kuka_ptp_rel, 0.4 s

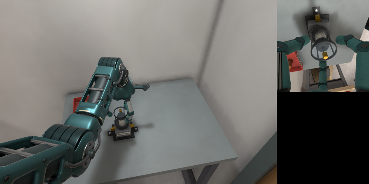R joints 41 35 63 -5 -68 -169, 465 -342 127, -11 14 -98, -62 77 18, 64, tips 0 -41 153, 34 20 152, -35 20 152. Torso joints 844. Base. Camera 13 -185 716, 63 -33 -71, -47 -88 -1

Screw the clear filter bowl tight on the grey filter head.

PTP_REL {A1 0.01, A2 -0.11, A3 0.17, A4 -0.22, A5 -0.08, A6 0.41}
GRIP(36.1)
SET_thumb({thumb_x 0.0, thumb_y 11.7, thumb_z 0.0})
SET_index({index_x -9.8, index_y -5.3, index_z 0.1})
SET_middle({middle_x 9.5, middle_y -5.5, middle_z 0.4})
